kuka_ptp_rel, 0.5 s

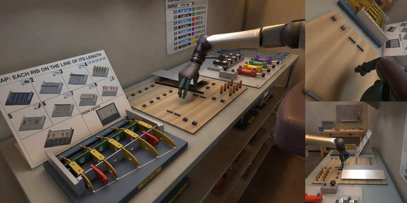R joints 63 94 82 70 -50 74 -95, 569 -141 41, 11 5 -99, -3 100 4, 96, tips 16 -9 124, 24 101 126, 6 103 125, -10 40 66, -21 39 59. Torso joints 766. Base. Camera 76 590 444, 63 -62 -46, -72 -69 -7

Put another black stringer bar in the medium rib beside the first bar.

PTP_REL {A1 -2.03, A2 -0.24, A3 -0.27, A4 -7.87, A5 -0.59, A6 6.98, A7 -3.12}
GRIP(58.0)
SET_thumb({thumb_x -0.3, thumb_y 17.2, thumb_z 0.4})
SET_index({index_x -0.3, index_y -17.8, index_z -0.3})
SET_middle({middle_x -0.1, middle_y -21.2, middle_z 0.0})
SET_torso({t1 3.2})
